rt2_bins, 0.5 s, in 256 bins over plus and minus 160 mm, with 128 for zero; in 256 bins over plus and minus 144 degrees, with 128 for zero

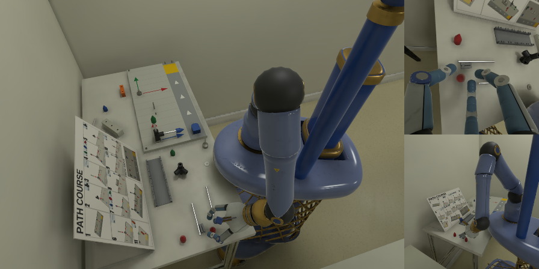R 223 300 57, 66 -13 -74, -18 -98 1, 31, tips 0 -41 147, 14 8 148, -12 7 148. Base. Camera 238 611 868, 4 -64 -77, -100 -5 -1

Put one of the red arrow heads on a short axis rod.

0 126 127 119 128 128 128 219 128 128 128 124 125 126 131 127 127 128 128 128
